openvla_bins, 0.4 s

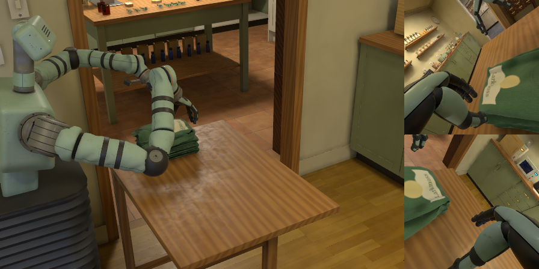R -72 -42 1656, -8 91 40, 79 -18 58, 81, tips 13 -10 103, 18 89 104, 3 90 105. L -153 -121 1901, 24 92 32, -87 6 49, 30, tips 13 -18 105, 18 -60 105, 3 -60 105. Base. Camera 903, -5 -89 -45

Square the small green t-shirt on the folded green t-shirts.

113 123 114 125 118 130 255 128 128 128 128 128 128 128 128 128 144 139 136 122 162 126 95 128 128 128 128 128 128 128 128 128 128 128 128
